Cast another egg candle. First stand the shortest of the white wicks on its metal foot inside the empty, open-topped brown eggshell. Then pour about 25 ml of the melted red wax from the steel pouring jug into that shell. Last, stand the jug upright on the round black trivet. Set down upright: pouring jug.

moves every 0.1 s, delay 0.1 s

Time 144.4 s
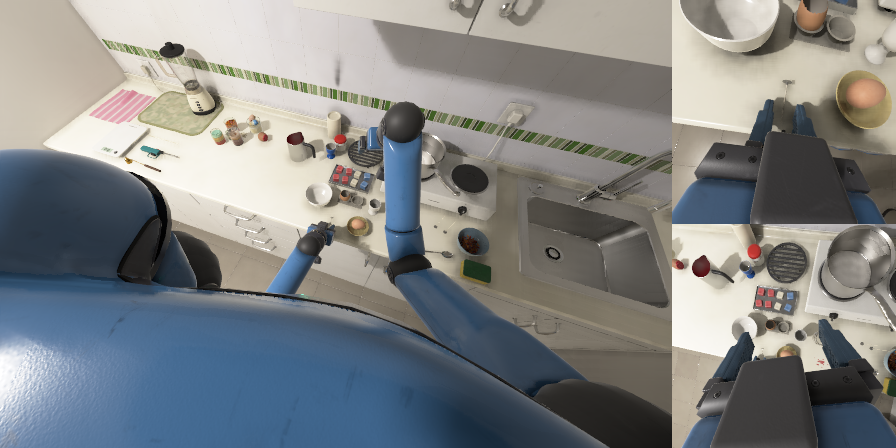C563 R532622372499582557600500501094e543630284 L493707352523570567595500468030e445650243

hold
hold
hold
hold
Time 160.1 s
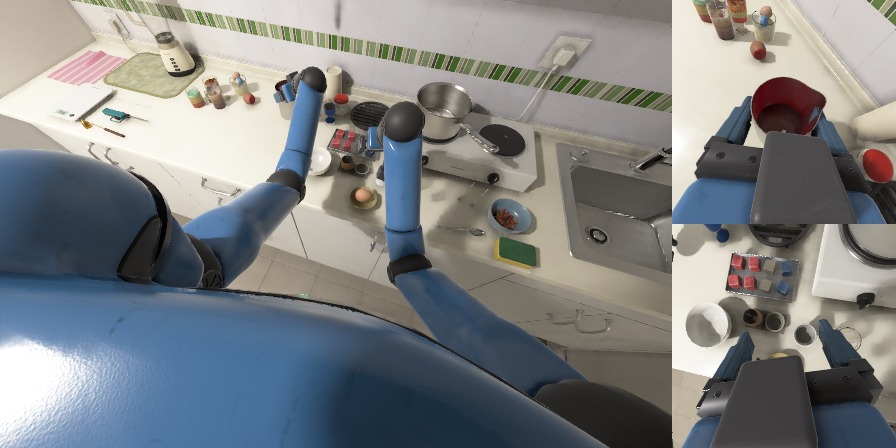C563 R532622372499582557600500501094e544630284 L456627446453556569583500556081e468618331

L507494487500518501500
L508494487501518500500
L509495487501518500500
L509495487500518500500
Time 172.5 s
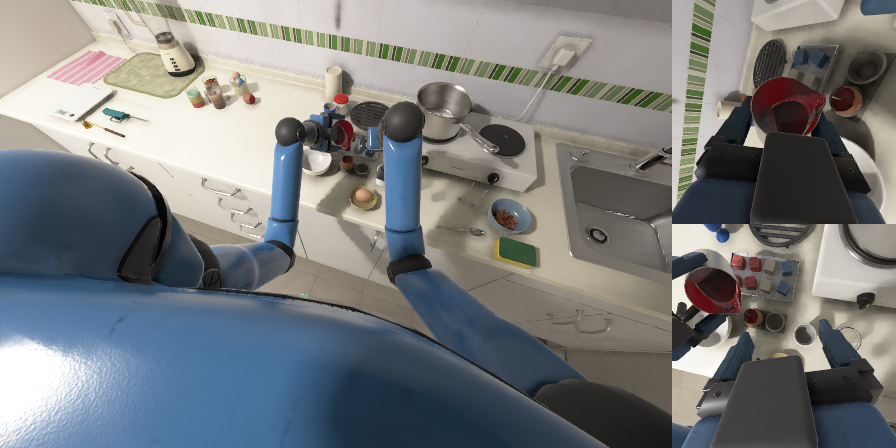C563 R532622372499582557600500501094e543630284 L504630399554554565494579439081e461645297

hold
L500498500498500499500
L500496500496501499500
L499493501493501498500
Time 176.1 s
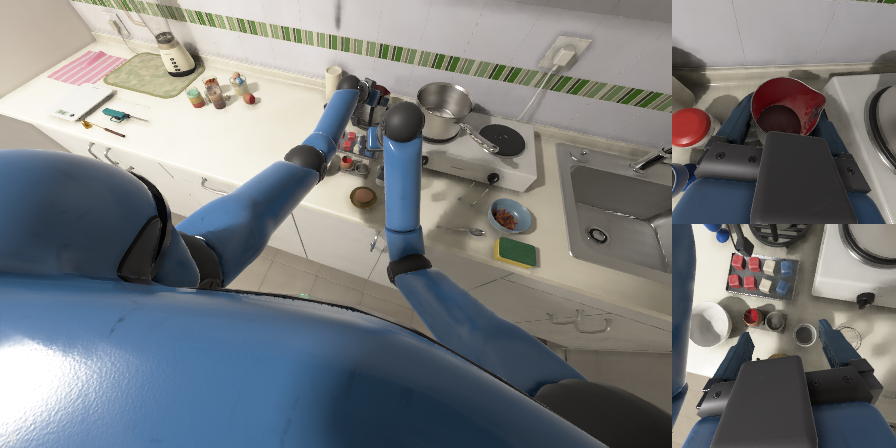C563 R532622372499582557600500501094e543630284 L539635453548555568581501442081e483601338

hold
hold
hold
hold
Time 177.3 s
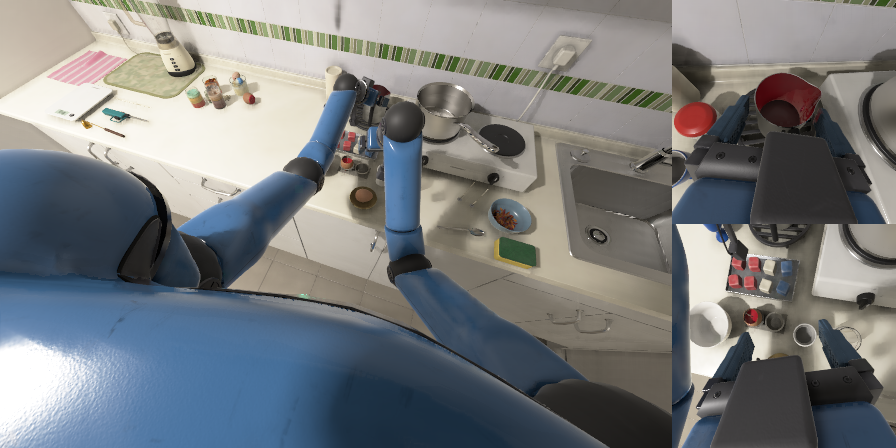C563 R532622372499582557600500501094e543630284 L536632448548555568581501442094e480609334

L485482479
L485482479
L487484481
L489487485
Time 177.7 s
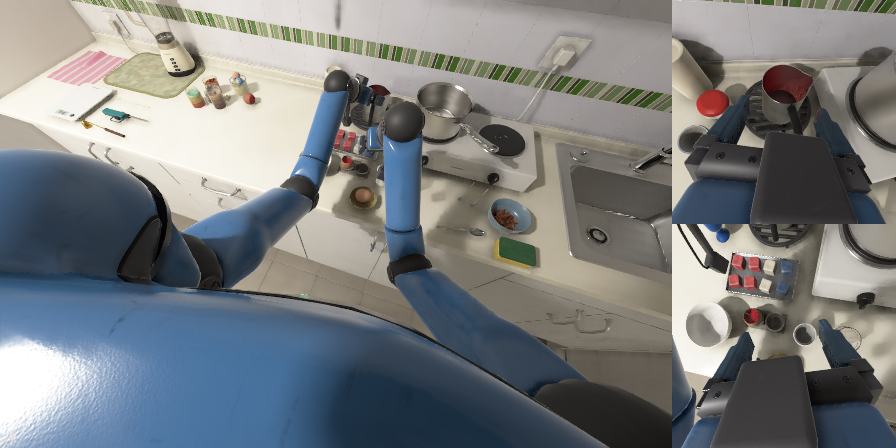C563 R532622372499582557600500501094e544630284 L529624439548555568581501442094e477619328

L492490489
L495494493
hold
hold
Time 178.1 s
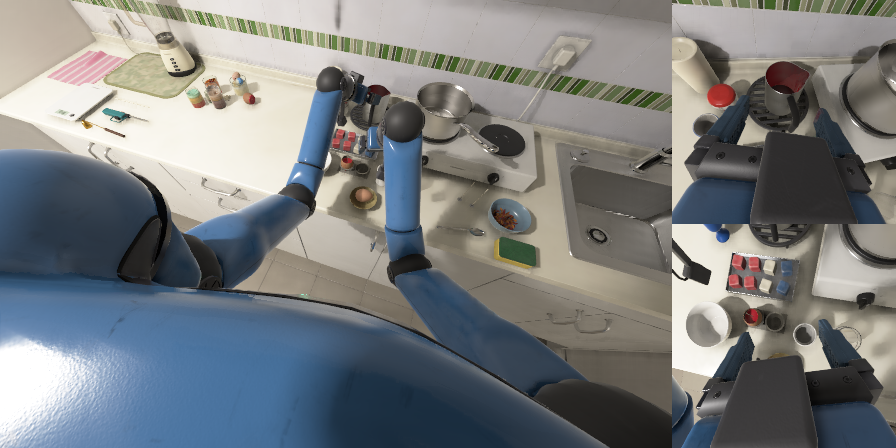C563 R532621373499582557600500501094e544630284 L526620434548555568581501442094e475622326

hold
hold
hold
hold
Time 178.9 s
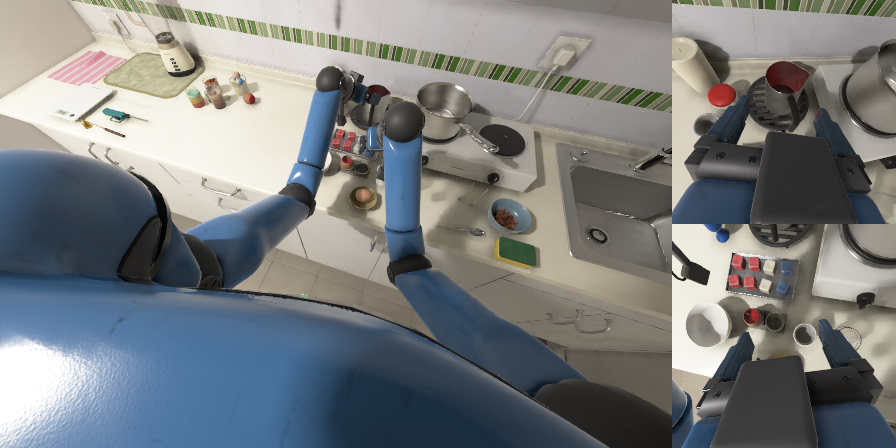C563 R532622372499582557600500501094e543630284 L526620434548555568581501442094e475622326

hold
hold
hold
hold
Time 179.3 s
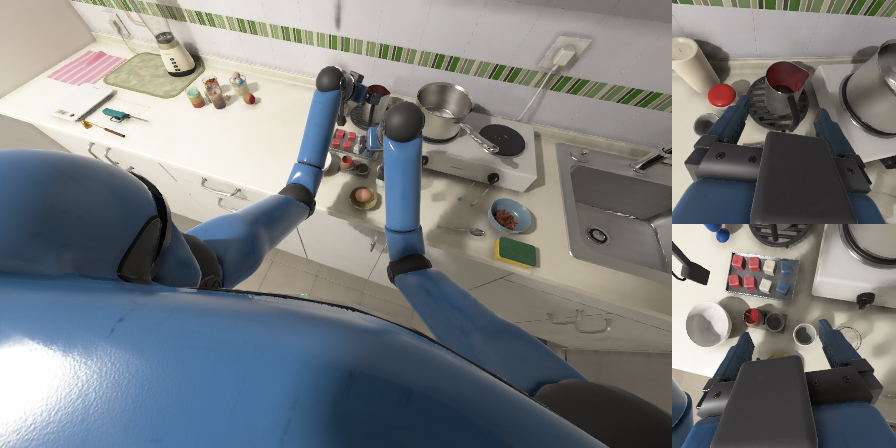C563 R532622372499582557600500501094e543630284 L526620434548555568581501442094e475622326

hold
hold
hold
hold
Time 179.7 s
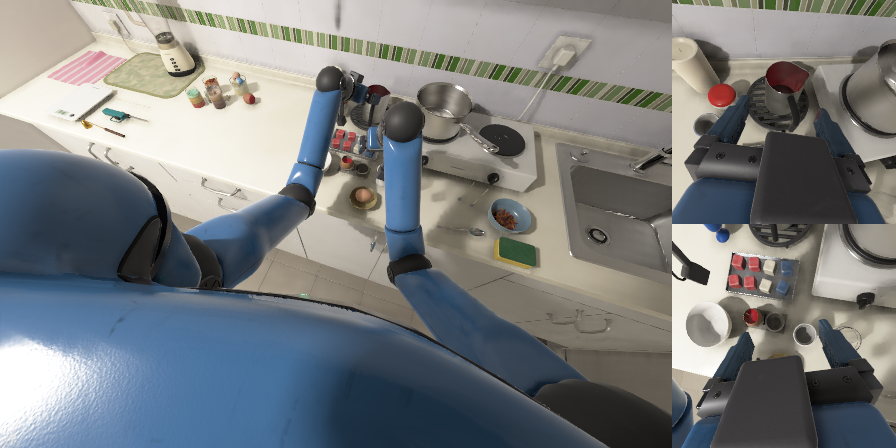C563 R532622372499582557600500501094e543630284 L526620434548555568581501442094e475622326

done
